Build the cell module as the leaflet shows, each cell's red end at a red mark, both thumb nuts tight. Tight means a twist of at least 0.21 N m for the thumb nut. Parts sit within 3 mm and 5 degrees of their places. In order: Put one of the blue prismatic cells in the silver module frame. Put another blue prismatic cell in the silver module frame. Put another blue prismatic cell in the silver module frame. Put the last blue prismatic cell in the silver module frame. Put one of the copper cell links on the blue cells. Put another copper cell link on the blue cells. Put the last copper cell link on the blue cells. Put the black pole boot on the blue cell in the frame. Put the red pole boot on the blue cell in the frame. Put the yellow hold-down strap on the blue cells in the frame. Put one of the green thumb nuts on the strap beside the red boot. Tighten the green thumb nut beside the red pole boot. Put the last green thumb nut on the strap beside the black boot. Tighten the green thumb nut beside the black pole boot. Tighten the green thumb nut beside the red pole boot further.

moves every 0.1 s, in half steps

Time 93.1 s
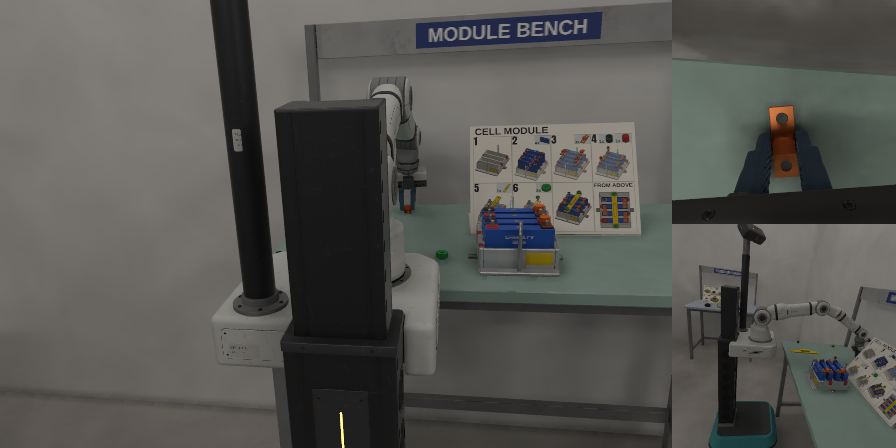C518 R546630682500598521600501497021e528535587

R500478500
R502460494
R509452472
R519456448500502500500
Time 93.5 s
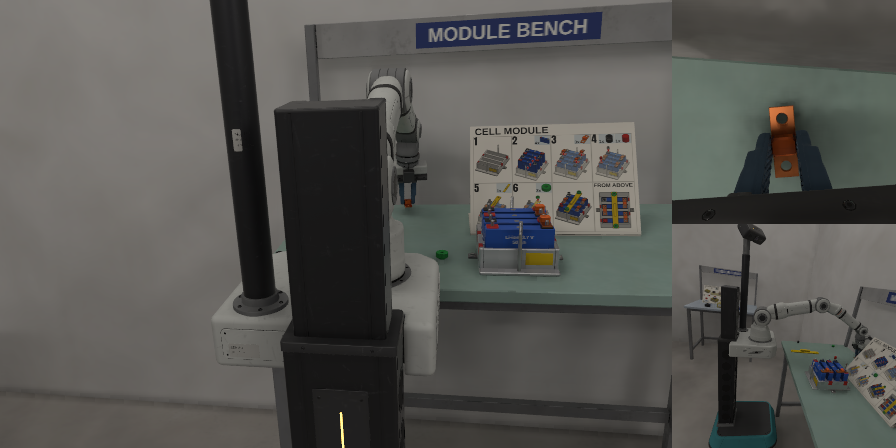C518 R547623679500598521600500497021e528528585

R529458418500504500500
R537460397499504502500
R539460386497506501500
R540464385498506499500
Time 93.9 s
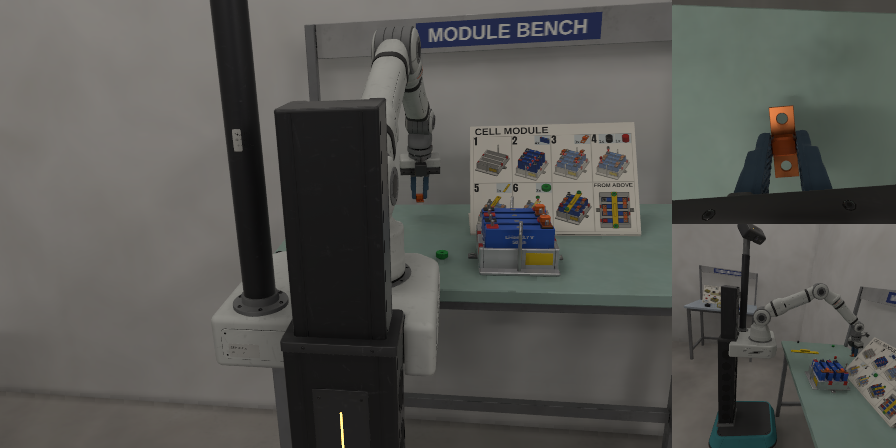C518 R554614659501598521600501494021e531506573

R540466385498504499500
R543464384497504501500
R543462384499506502500
R542462386
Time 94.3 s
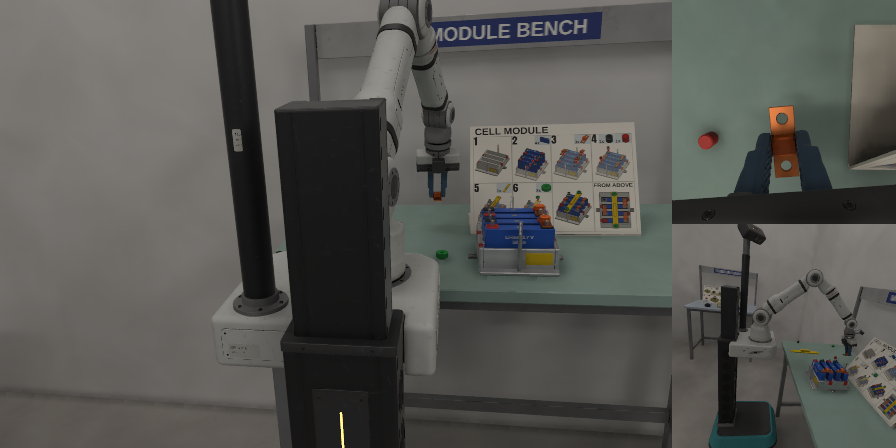C518 R563607634501598521599501490021e535489557

R542462386498504499500
R541464387498506499500
R539464386497506501500
R540464385497506501500
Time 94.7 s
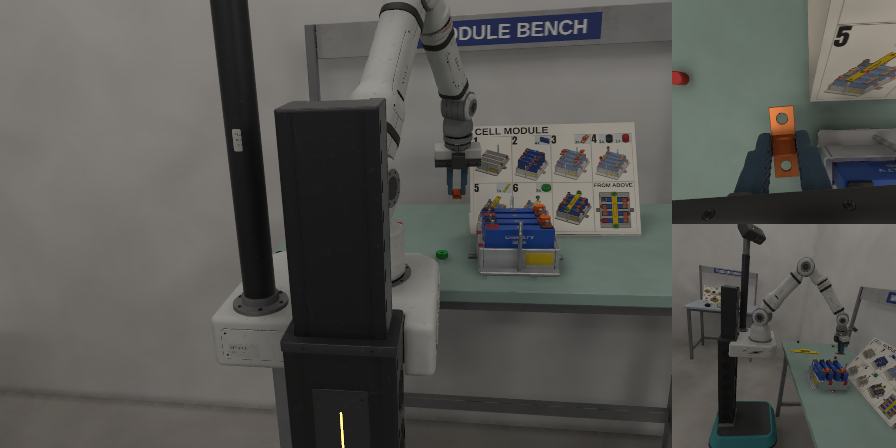C518 R572599609502598521599501486021e536477540

R542464386
R543468389500504500500
R540480396500506500500
R534496412
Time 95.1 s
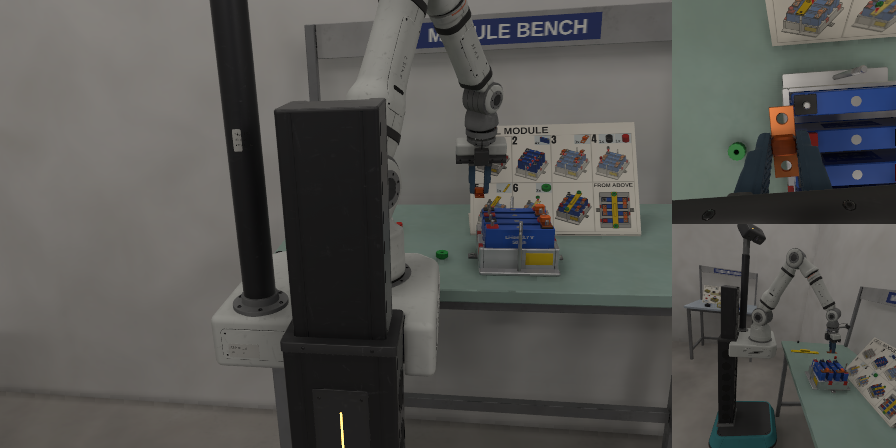C518 R580593585503598521598501483021e535469524

R523516445
R513530475
R506524492
R501508498
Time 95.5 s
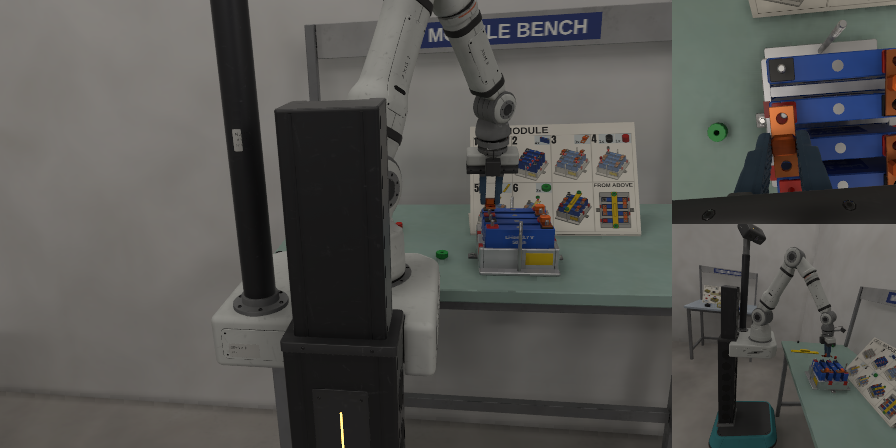C518 R583597578503598521598501482021e538470523

R498500499500502500500
hold
hold
R502500501
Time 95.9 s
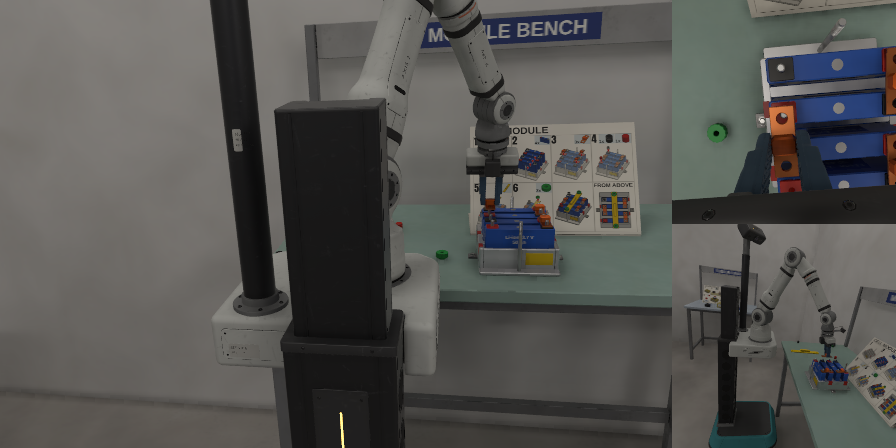C518 R583597577503598521598501481021e538470523

R502502501
R502506501
R502508501
R500508500
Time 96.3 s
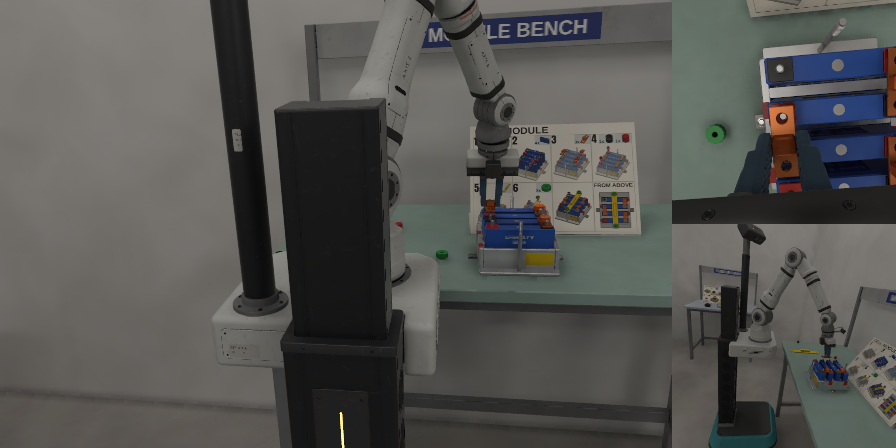C518 R583598578503598521598501481021e539470523

R500508500
R500510500
R500510500
R500510500
